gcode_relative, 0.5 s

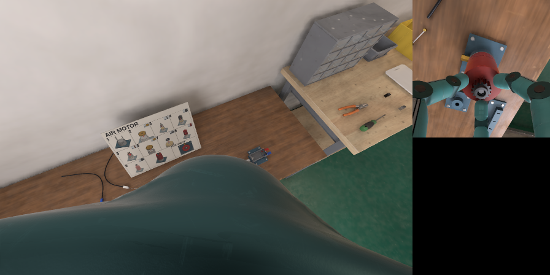R 75 349 125, 0 0 -100, -93 -36 0, 37, tips 0 -27 153, 23 13 153, -23 13 153. Base. Camera 91 10 957, 44 6 -90, 14 -99 0

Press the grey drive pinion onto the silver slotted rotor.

G91 G1 X0.0 Y0.0 Z0.0 A0.0 B0.0 C0.0 S22.4
M100 (thumb) 0.0 8.7 -1.5
M100 (index) -8.4 -4.2 -1.8
M100 (middle) 8.7 -4.2 -1.9
